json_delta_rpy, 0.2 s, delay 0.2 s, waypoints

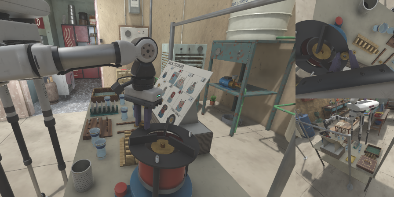R 769 -128 230, 0 0 -100, -90 44 0, 25. Base. Camera 854 -536 471, -16 92 -35, 98 18 2

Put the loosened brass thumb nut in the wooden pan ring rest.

{"arm": {"position": {"x": -0.5, "y": 0.9, "z": 1.7}, "rotation": {"roll": 0.1, "pitch": 0.2, "yaw": 52.4}, "grip": 0.00}, "base": {"forward": -0.5, "left": 0.4, "turn_left": 0.0}}
